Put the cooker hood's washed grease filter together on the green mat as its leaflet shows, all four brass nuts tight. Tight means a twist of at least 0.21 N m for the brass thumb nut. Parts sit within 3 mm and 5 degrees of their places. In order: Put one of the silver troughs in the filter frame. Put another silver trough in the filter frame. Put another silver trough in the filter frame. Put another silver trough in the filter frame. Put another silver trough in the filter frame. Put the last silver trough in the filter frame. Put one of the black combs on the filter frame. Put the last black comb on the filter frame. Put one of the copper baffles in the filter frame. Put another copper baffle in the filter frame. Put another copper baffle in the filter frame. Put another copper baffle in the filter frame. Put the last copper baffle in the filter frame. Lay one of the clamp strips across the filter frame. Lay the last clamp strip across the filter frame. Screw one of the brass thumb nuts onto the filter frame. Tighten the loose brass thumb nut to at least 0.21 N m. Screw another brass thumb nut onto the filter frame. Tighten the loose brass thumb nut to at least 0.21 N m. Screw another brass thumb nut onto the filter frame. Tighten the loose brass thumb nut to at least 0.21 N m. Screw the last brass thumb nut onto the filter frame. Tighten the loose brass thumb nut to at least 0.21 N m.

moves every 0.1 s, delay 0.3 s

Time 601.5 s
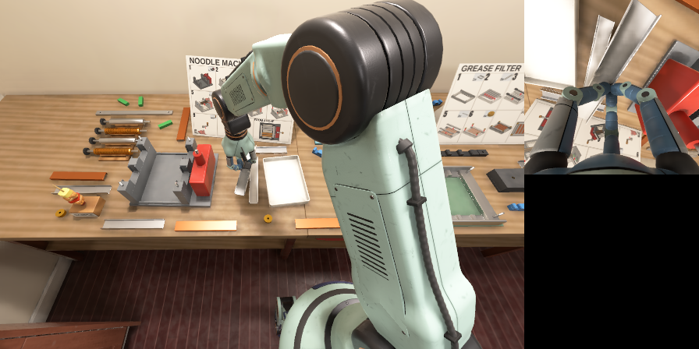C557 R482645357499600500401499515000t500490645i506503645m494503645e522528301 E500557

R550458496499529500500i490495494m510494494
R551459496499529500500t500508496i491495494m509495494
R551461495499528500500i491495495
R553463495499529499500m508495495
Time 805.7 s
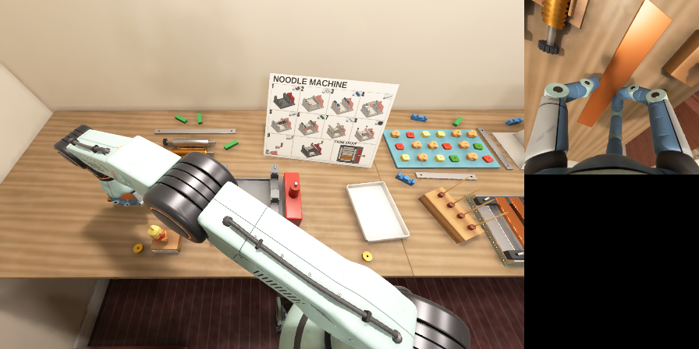C557 R401653329500600500501500400022t500472646i506514640m495514640e477569290 E500557

R500494500
R500483500
R502469500500506500500
R505458499500515500500
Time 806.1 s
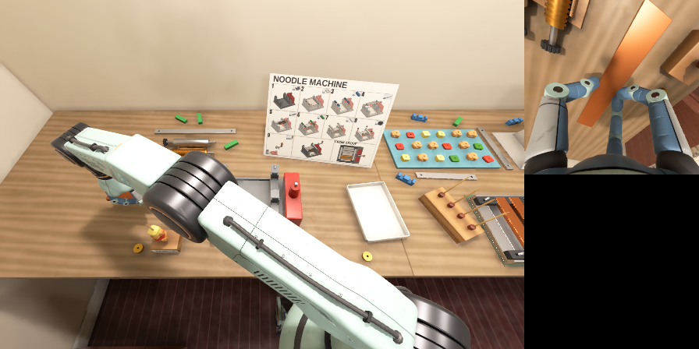C557 R402652329500600500501500400022t500472646i506514640m495514640e477569290 E500557

R510453499500522500500i479477479m521477479
R514453499500523500500
R519456499499523499500
R525464498499521499500
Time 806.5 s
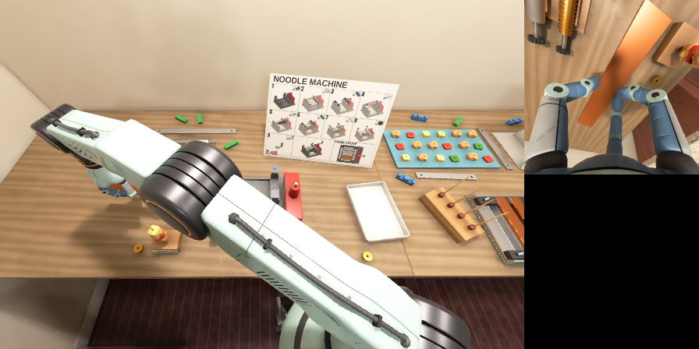C557 R403638329500600500486500401022t500472646i506514640m495514640e479563289 E500557

R527475498500518500500
R525485498500514500500
R517494498500509499500
hold
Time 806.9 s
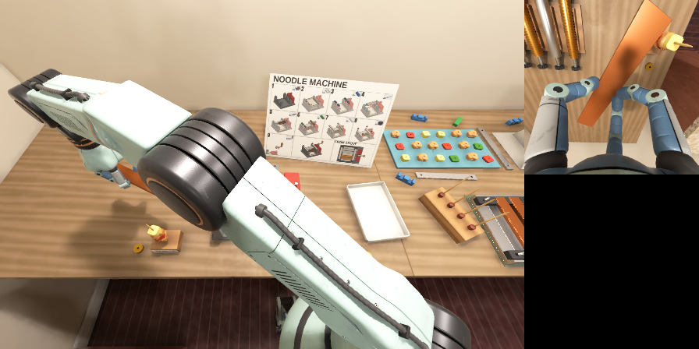C557 R411622329500600500457500410022t500472646i506513640m495514640e486548287 E500557

R501500500
hold
hold
Rt500536480i479477477m520476477 B499498500
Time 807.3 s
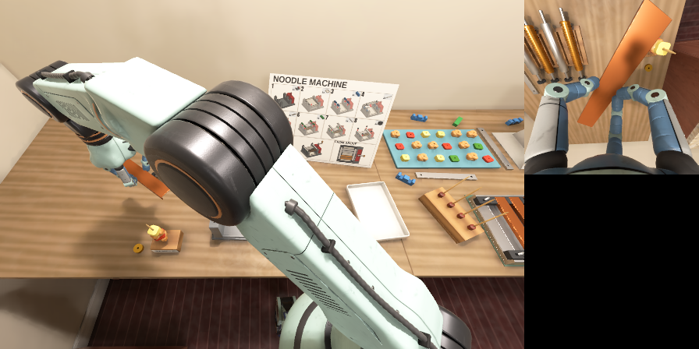C557 R418618328500600500444500417022t500472646i506513640m495514640e492539286 E500557

B496493500
B492487500
B488481500
B485475500
B483470500
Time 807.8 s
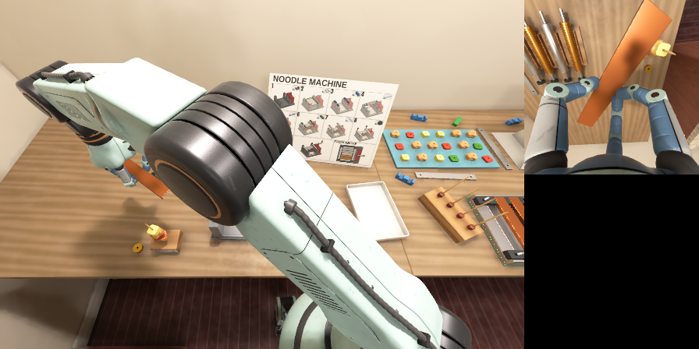C557 R418618328500600500444500417022t500472646i506513640m495513640e493539286 E500557

B481467500
B480467500
B480466500
B481467500
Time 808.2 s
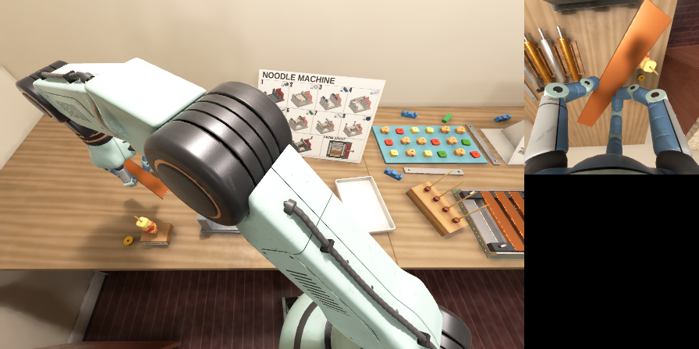C557 R418618328500600500444500417022t500472646i506513640m495513640e493539286 E500557

B482469499
B484474499
B487480500
B491486500
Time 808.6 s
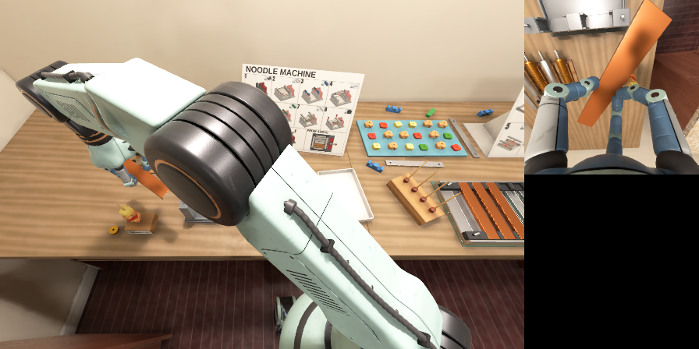C557 R418618328500600500444500417022t500472646i506513640m495513640e493539286 E500557

B495491500
hold
B500499500
B500498500
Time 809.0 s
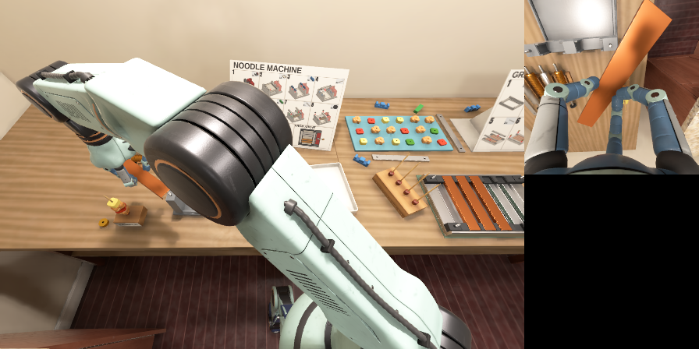C557 R418618328500600500445500417022t500472646i506513640m495513640e492539286 E500557

B500496500
B500494500
B500493500
B500491500
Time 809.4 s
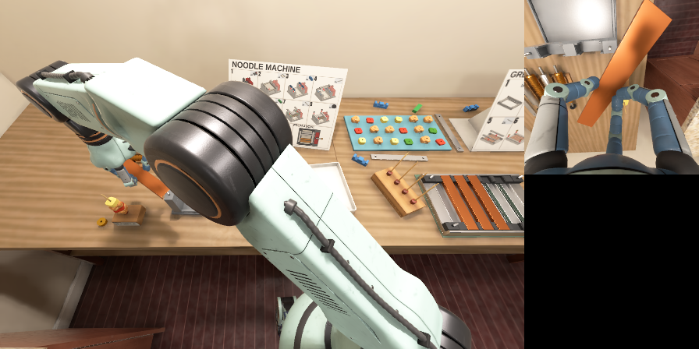C557 R418618328500600500444500417022t500472646i506513640m495513640e493539286 E500557

B500490500
B501489500
B501487500
B500486501
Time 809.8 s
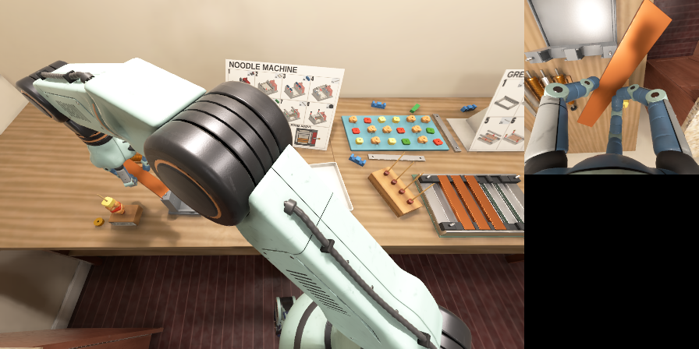C557 R418618328500600500444500417022t500472646i506513640m495513640e493539286 E500557

B500485501
B501483500
B501482500
Rt500536481m521476476 B501481500
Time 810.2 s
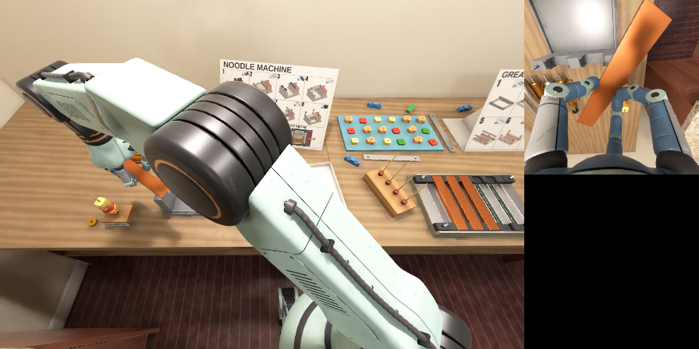C557 R418618328500600500444500417022t500472646i506513640m495513640e492539286 E500557

B500479500
B500478500
B501477500
B501475500
